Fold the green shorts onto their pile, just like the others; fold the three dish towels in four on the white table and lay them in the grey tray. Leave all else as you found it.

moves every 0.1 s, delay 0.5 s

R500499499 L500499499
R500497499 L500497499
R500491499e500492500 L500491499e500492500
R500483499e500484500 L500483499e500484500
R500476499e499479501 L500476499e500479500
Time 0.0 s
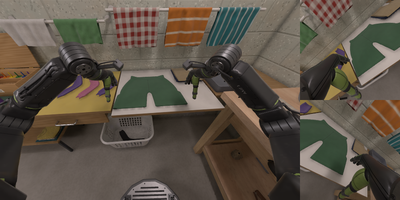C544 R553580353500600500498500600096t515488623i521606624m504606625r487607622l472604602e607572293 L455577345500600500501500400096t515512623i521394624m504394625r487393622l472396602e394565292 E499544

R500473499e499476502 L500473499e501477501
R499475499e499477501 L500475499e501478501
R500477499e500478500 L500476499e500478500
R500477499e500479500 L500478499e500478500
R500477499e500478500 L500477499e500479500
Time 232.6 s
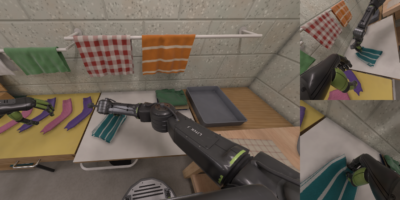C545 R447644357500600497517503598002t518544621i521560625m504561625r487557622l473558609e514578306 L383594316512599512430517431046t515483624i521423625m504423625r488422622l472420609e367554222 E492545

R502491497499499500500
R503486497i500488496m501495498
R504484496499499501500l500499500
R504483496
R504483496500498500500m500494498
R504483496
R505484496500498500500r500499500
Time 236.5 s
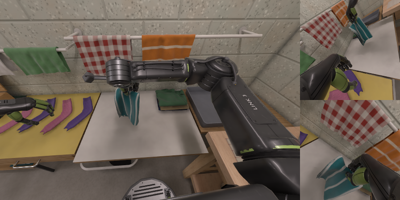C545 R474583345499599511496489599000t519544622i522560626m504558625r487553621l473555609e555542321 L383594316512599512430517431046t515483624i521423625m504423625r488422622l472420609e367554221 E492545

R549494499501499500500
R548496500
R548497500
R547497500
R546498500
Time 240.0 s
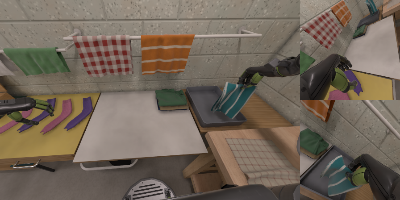C545 R617578350499600505495495600000t519544622i522560626m504558625r487553621l473555609e633552253 L382594316512599512430517431046t515483624i521423625m504423625r488422622l472420609e366554222 E492545

hold
hold
hold
hold
hold
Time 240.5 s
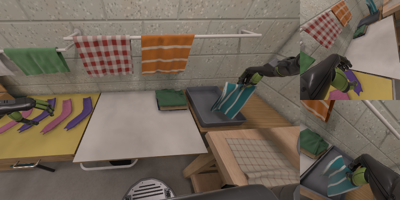C545 R616578351500600505495495600000t519544622i522560626m504558625r487553621l473555609e633552254 L382594316512599512430517431046t515483624i521423625m504423625r488422622l472420609e366554222 E492545

hold
hold
hold
hold
hold
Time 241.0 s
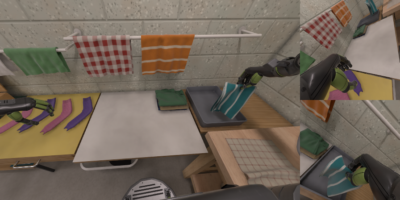C545 R616578351500600505495495600000t519544622i522560626m504558625r487553621l473555609e633552254 L382594316512599512430517431046t515483624i521423625m504423625r488422622l472420609e366554222 E492545

hold
hold
hold
hold
hold
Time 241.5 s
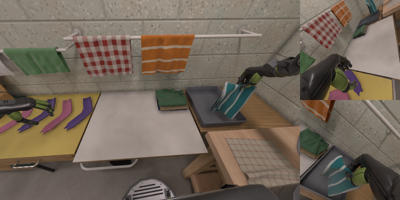C545 R616578351500600505495495600000t519544622i522560626m504558625r487553621l473555609e633552253 L382594316512599512430517431046t515483624i521423625m504423625r488422622l472420609e366554222 E492545

R500500503 L503496501500499500500
R500502506 L506493503501497500500
R500504508 L508491505502496499500
R501506508 L509490505501496499500
R500507507 L511488505501496499500
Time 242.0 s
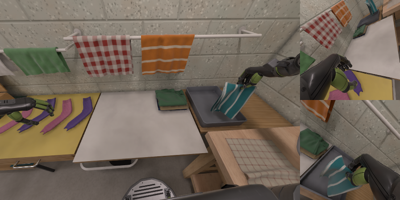C545 R616578351500600505495495600000t519544622i522560626m504558625r487553621l473555609e633552253 L382594316512599512430517431046t515483624i521423625m504423625r488422622l472420609e366554222 E492545

R500508506501499500500 L513486505502496499500
R500510504 L515483505502495499500
R500512503501500500500 L517481506502495499500
R500516502 L521478507502494498500
R500519501501500500500 L523476506502494498500
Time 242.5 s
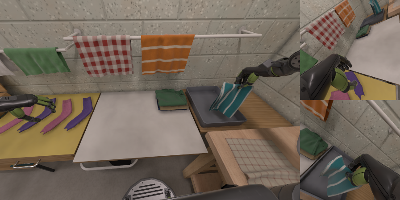C545 R617580354500600505495495600000t519544622i522560626m504558625r487553621l473555609e632552256 L386590318512598514434519427046t515483624i521423625m504423625r488422622l472420609e366553222 E492545

R500520501 L525474507502494499500
R499521502501500500500 L526474507502493499500
R499520505502500500500 L527474508503493498500
R499518508502500500500 L528474508503494498500
R499517512502500500500 L529473508502494499500e501496519
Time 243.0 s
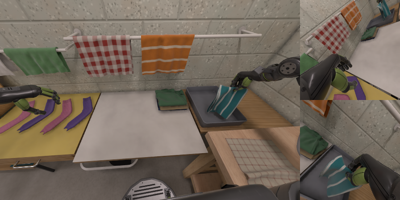C545 R616588357500600506494494600000t519544622i522560626m504558625r487553621l473555609e632553257 L396580322513597518442523421046t515483624i521423625m504423625r488422622l472420609e366553223 E492545

R498515517503500500500 L529474508502494499500
R498515521503500500500 L530474509502495499500
R499516522503500500500e497505511 L530475509502495499500e504494528
R499515523504500500500e495506520 L530475508502494499500
R498515523504500500500e494506520 L530475507502494499500
